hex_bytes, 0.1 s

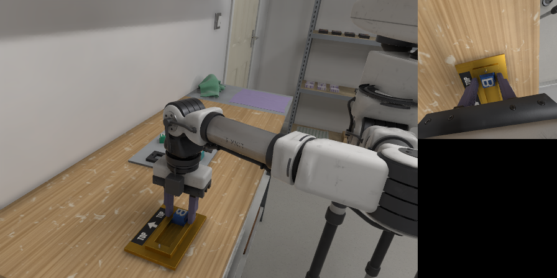R -25 431 523, 1 100 0, 93 0 -36, 42. Camera 463, 4 43 90, 100 -9 0

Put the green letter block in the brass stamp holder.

80680C7E58008008009E1
